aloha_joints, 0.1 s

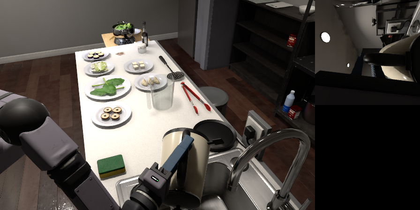R joints 95 72 72 99 96 -43, 279 -540 248, 97 -16 18, 21 17 -96, 23. Torso joints 960. Camera -159 -691 714, 71 39 -59, 46 -89 -3
[1.665, 1.254, 1.264, 1.730, 1.681, -0.748, 0.18, 0.960]

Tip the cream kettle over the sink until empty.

[1.683, 1.324, 1.199, 1.785, 1.768, -0.692, 0.00, 0.960]
